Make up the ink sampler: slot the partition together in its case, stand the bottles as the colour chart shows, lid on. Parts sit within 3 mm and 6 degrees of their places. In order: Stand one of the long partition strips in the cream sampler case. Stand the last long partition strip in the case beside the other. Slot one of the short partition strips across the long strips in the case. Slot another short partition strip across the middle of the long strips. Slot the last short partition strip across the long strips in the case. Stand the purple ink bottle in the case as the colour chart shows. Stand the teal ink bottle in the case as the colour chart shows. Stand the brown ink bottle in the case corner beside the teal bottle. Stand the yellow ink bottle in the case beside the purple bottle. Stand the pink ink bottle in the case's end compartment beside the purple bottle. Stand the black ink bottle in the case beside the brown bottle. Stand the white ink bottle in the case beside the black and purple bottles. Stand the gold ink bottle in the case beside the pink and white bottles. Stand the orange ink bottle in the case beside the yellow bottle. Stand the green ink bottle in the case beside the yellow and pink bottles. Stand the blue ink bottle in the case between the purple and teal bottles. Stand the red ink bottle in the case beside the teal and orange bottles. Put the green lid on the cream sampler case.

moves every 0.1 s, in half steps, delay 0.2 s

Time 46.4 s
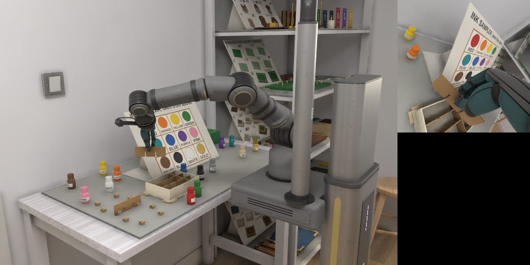C515 R455599566503600506516493598000t515537602i519547603m504546602e530544537

R563572527504550501500
R562576524504548501500
R556574523504542501500
R541564517504532501500
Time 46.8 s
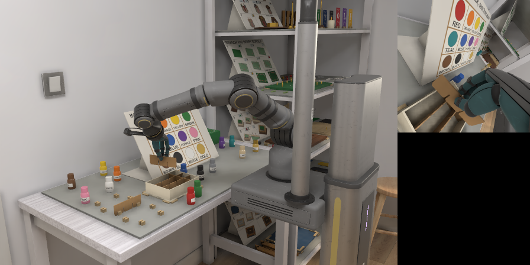C515 R466610569504600508543491590000t515537602i519547603m504546602e531545535

R524552510
R511534505
hold
hold
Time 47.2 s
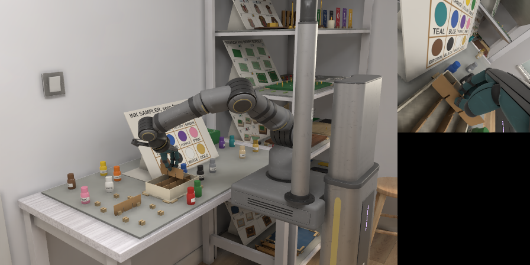C515 R472620572505599509557490581000t515537602i519547603m504546602e529548533

hold
hold
R500502502
R501508502
R501512502
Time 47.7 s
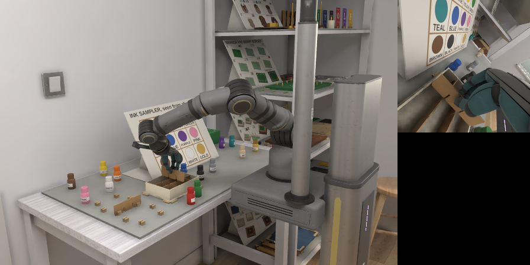C515 R472622572505599509558490581000t515537602i519547603m504546602e529549533

R501514502
R500514502
R500514502
hold
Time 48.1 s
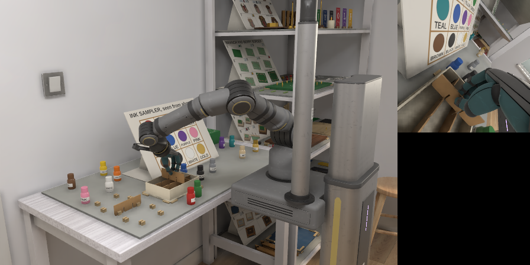C515 R472624572505599509558490581000t515537602i519547603m504546602e529549533

hold
hold
hold
R501500502
R501504502
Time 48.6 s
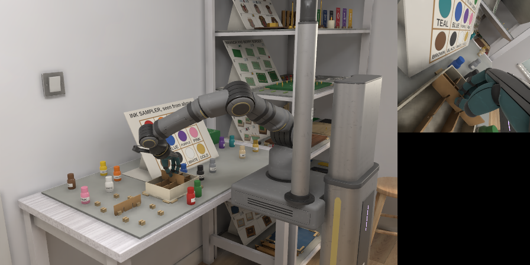C515 R472625572505599509558490581000t515537602i519547603m504546602e528550533

R502508500
R502512500
R502514500
R500514502
R500514502
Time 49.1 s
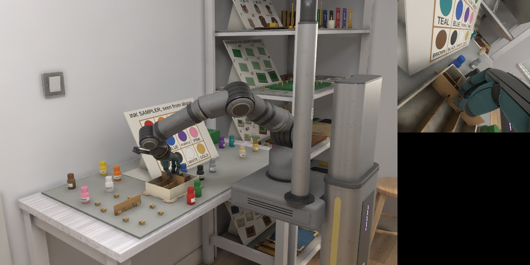C515 R472627572505599509558490581000t515537602i519547603m504546602e528551532

R500514502
R501514502
R501514502
R501514502
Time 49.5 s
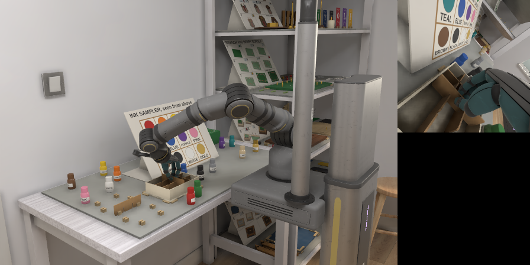C515 R472629572505599509558490581000t515537602i519547603m504546602e527552532

R500514502
R500514502
hold
hold
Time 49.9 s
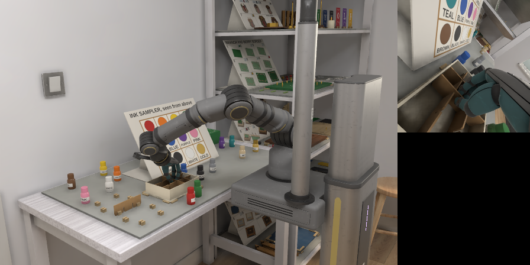C515 R472631572505599509558490581000t515537602i519547603m504546602e527553532

hold
Rt500508496i499496498m500497498
R502502500500498500500t500499500i500499500m500499500
Ri500501500m500501500
Rt500499500i500502500m500502500
Rt500498500i500502500m500503500
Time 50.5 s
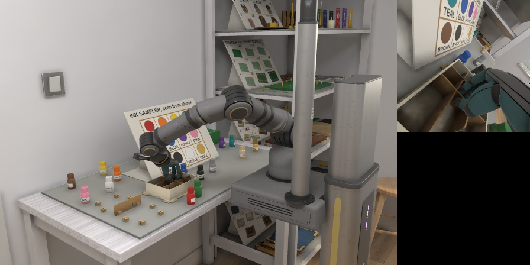C515 R472632572505599509558490581000t515536602i519547603m505547602e526553532

R500500502t500497500i500503500m500503500
R500486502i501503500
R500470502t499494501i500503501m500502501
R500446498498496500500t498493502i499503501m499503502
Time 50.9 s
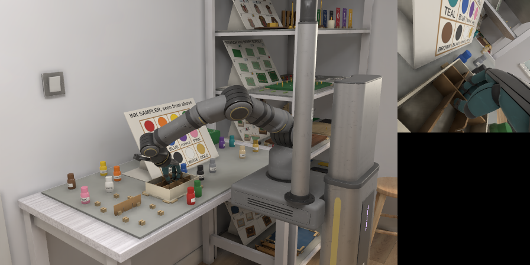C515 R472632572505599509557490581003t515534602i519550603m505549602e526553532

R500432492498490500500t498493502i498502501m499504502
R500444484497478497500t499494501i499502501m499504502
R498468475497466497500t499496501
R496488466497458497500i500501501
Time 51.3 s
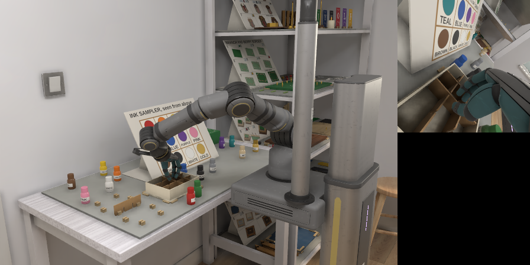C515 R472626571505600509556490583013t514527603i519554604m504553604e529550532

R495496464494454499500
R495498462494452499500
R495498464494452499500
R493498461496452499500
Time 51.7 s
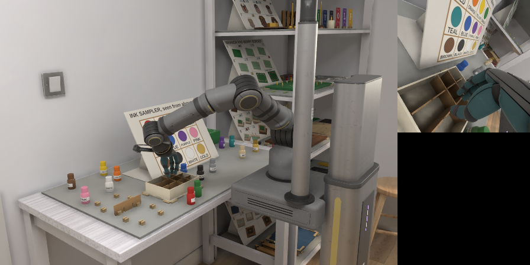C515 R472622566504600508537491592020t513523604i518555605m503555605e534545531

R491500463496452499500
R485500461496452499500
R479500462496452499500
R473498462496452499500
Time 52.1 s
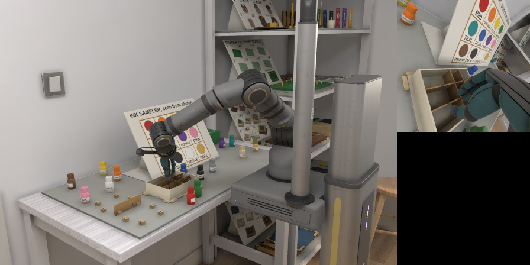C515 R470622560503600506511494599020t513523604i518555606m503555605e539541530

R465498460496452501500
R457498460496452501500
R451500458494452500500
R442498460496452501500
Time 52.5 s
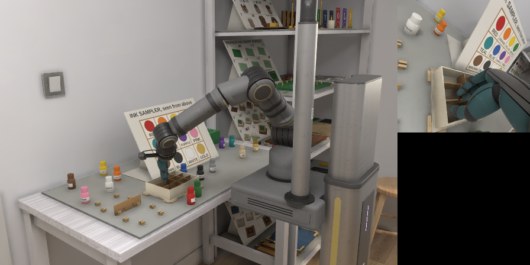C515 R466621553502600505484496599020t513523604i518555606m503555605e542539530

R436500459496452501500
R432498458496452501500
R430500457496452501500
R430498457496452501500
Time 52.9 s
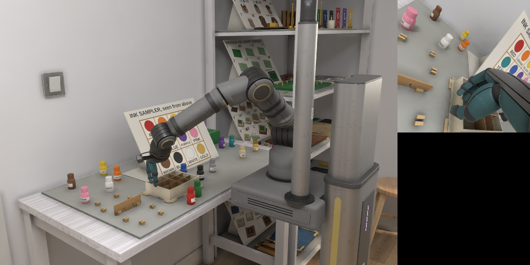C515 R457622546501600503458498591020t513523604i518555606m503555605e540540530

R430500457496454501500
R434504460495456503500
R441512466497460503500
R458522477497472503500
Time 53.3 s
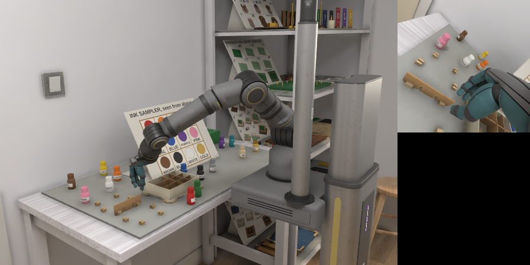C515 R446622539501600501436500577020t513523604i518555606m503555605e536543531

R476530488498484501500
R491524496
hold
hold
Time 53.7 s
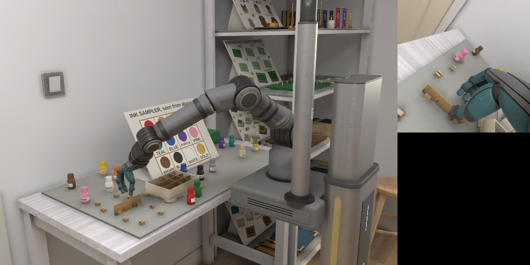C515 R438625534500600500423500564020t513523604i518555606m503555605e531546532

hold
hold
R501512502
R501524502
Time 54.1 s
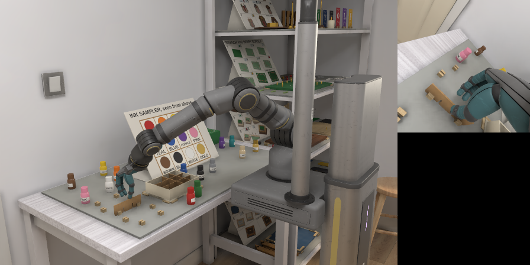C515 R438627533500600500422500563020t513523604i518555606m503555605e531547532

R501536502
R501536502
R501526502
hold
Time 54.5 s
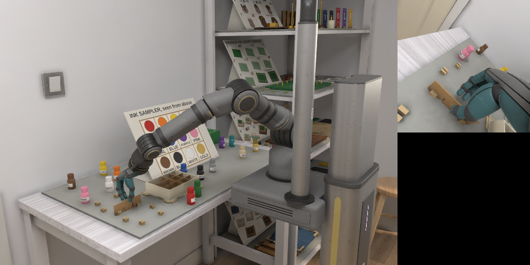C515 R438630533500600500422500563020t513523604i518555606m503555605e530548532

hold
hold
R500500502
hold
Rt500507500i500494499m500494499
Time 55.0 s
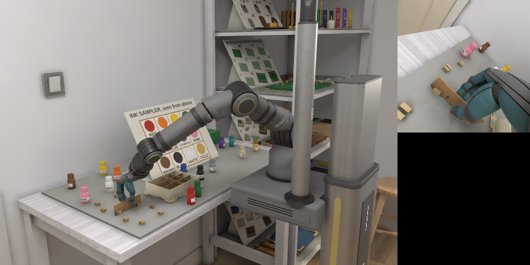C515 R438633534500600500422500563020t513523604i518555606m503555605e529550531

Rt502513497i500492498m500492497
Rt502514497i500492498m500492497
Rt502514496i500492497m500492496
Rt502511497i499492497m501493496
Rt502513495i499492497m501493496
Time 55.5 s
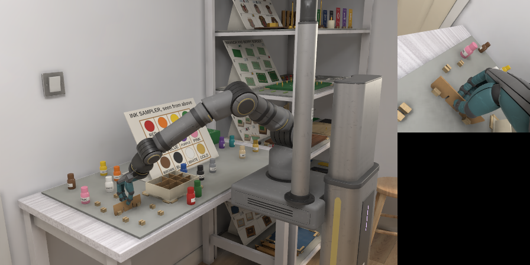C515 R438633533500600500422500563001t514534603i518547604m503548602e529550531

hold
Rt501513494
hold
hold
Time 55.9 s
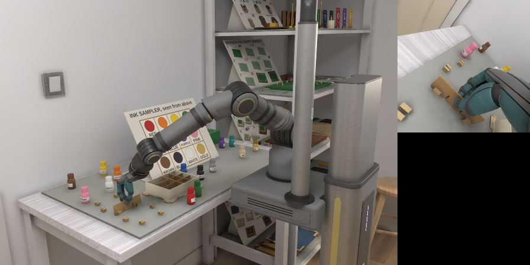C515 R438633533500600500422500563000t515536603i518546603m504546601e529550531

R501484502i499493496
R501470502
R501458502
R500456502
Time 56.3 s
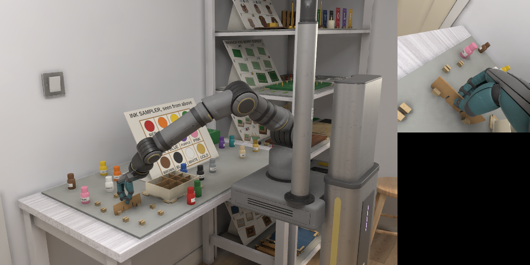C515 R438632533500600499422500563000t514536603i518546603m504546601e529550531

R500466502
hold
hold
hold
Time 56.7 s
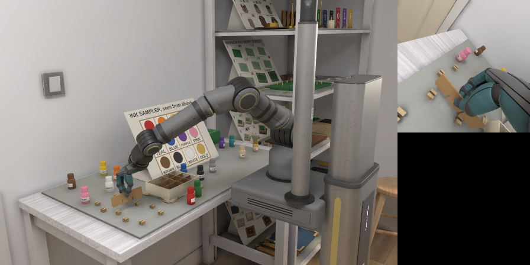C515 R438626534500600500422500563000t515536602i517547603m504545601e531547532

hold
R501484502
R501472504500504500500
R501472513502516500500
R499480520501528502500
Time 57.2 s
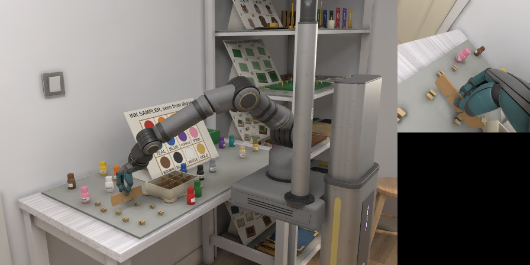C515 R438625534500600500422500563000t515536602i517547603m504545601e531546533

R499488529501540502500
R499492535500546502500
R499492535500548502500
R499494537500550502500
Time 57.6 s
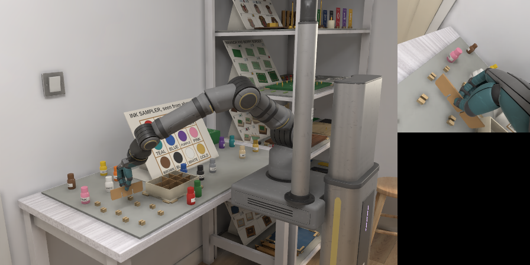C515 R438622536499600500431499572000t515536602i517547603m504545601e531547532

R501494535500550502500
R503496536500550502500
R511494538500550502500
R519494538500550502500
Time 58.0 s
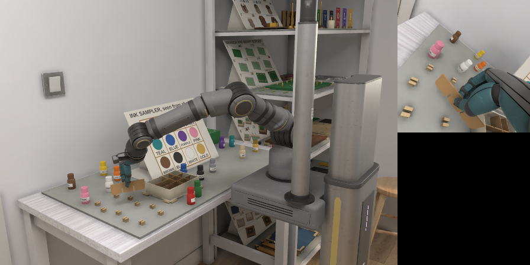C515 R438621541498600500453499588000t515536602i517547603m504545601e528551532

R529494539500550502500
R539496541500550502500
R549496543500548502500
R559494542500550502500
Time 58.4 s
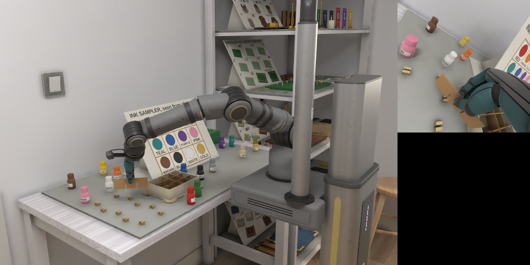C515 R440620547497600500480499598000t515536602i517547603m504545601e525554533

R565494544500550502500
R570494543500550502500
R572494543498550501500
R573494544498550501500e523472500
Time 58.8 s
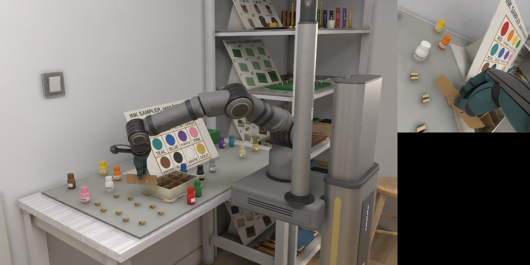C515 R448619554496600501508499600000t515536602i517547603m504545601e527551533

R570496543498548501500
R564498539498542501500
R548510531500532502500
R530520518500520500500
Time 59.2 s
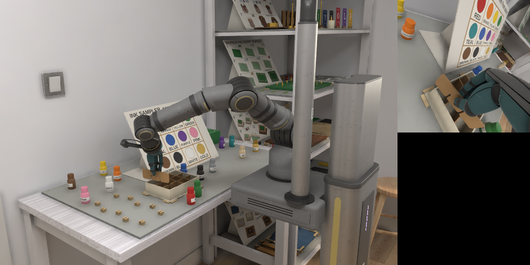C515 R460618561494600501535501594000t515536602i517547603m504545601e530547533

R514522510
hold
hold
R501500502
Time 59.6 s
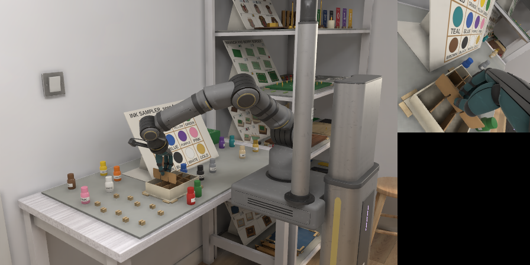C515 R466621564494600502548502588000t515536602i517547603m504545601e532545533

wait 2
R502502500
R502504500500498500500
R502510500
R500512502
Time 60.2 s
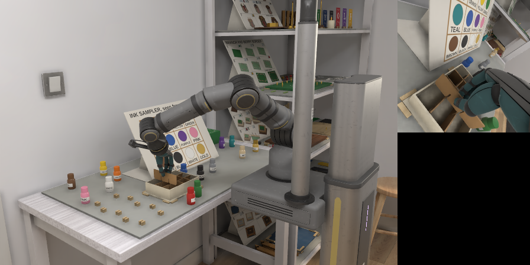C515 R466622565494600502548501588000t515536602i517547603m504545601e531546533

R500514502
R500514502
hold
hold
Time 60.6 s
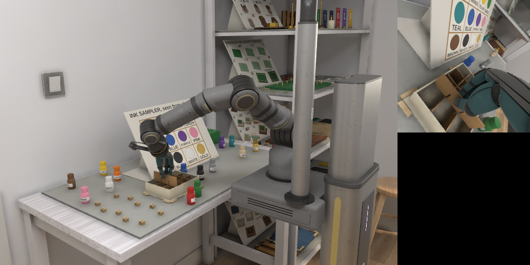C515 R466624565494600502547501588000t515536602i517547603m504545601e531546533

hold
hold
hold
R501504502
R501508502
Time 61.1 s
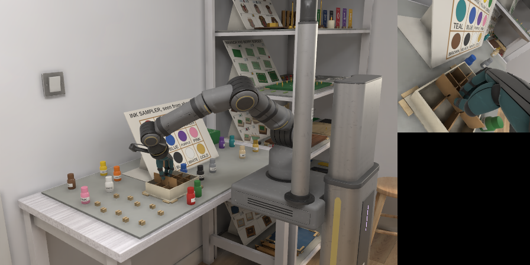C515 R466625565494600502547501588000t515536602i517547603m504545601e531547533

R502512500
R500512500
R500512502
R500512502
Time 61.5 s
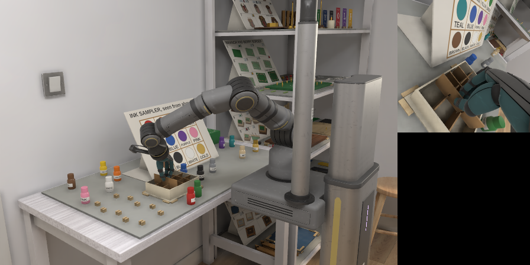C515 R466626565494600502547501588000t515536602i517547603m504545601e530547533

R500512502500500502500
R501512502
R501512502
R501512502
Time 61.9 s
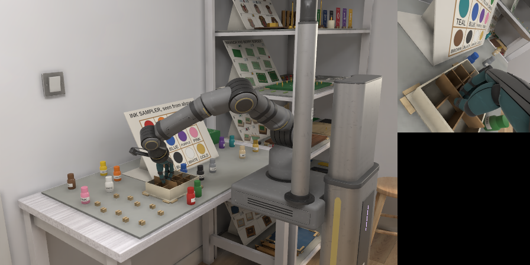C515 R466628565494600502547501588000t515536602i517547603m504545601e530548533

R500512502
R500512502
R500512502
R501510502
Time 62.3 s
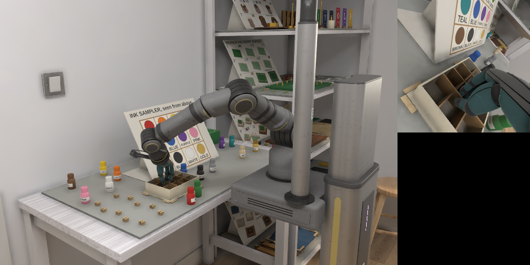C515 R466630565494600502547501588000t515536602i517547603m504545601e529549532

hold
R501504502
hold
hold
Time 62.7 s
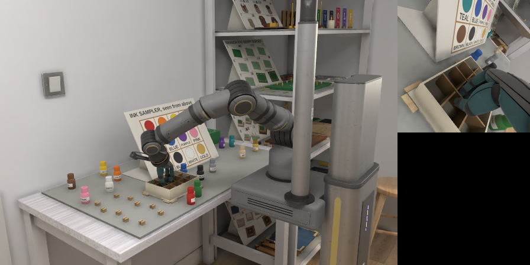C515 R466632565493600502547502588000t515536602i517547603m504545601e529550532

Rt500509496i500494497m500497498
R500502500500498500500t500503499i500498500m500499500
Rt500499500i500501500m500501500
Rt500499500i500501500
Rt500498500i500502500m500502500
R501498502t500498500i500502500m500503500
